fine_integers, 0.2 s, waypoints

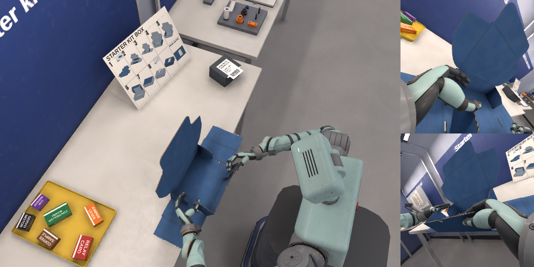R 405 -88 848, 5 98 -21, 98 -1 20, 4, tips 12 46 102, 18 62 105, 4 65 105. L 526 100 886, -6 -99 -11, -99 5 11, 46, tips 13 -9 105, 18 -69 105, 5 -67 105. Base. Camera 321 509 2137, 19 -47 -86, -92 -38 0
40475,-8824,84754,-12920,-15037,-12681,424,1245,4649,10245,1845,6192,10488,405,6474,10470,52622,10048,88584,12986,-12330,10353,4634,1343,-925,10457,1766,-6930,10543,455,-6708,10497,0,0,0

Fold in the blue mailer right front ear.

40958,-8765,84914,-13128,-14599,-12257,0,1819,6624,9172,1749,5019,10201,354,5339,10158,52685,10072,88095,13046,-12208,10243,4887,1031,-826,10457,1761,-6902,10542,175,-6983,10599,5,-1,0
